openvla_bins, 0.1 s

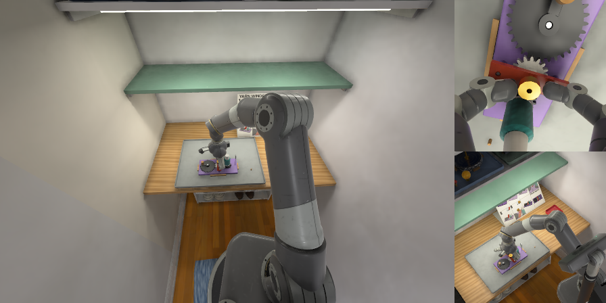R -50 64 907, 0 65 76, -30 -72 62, 28, tips 0 -27 158, 30 119 162, 0 25 160, -30 119 162. Base. Camera 786, 0 -66 -75

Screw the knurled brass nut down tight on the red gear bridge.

128 128 128 127 116 114 32 128 126 130 128 132 125 128 130 131 128 131 125 128 128 128
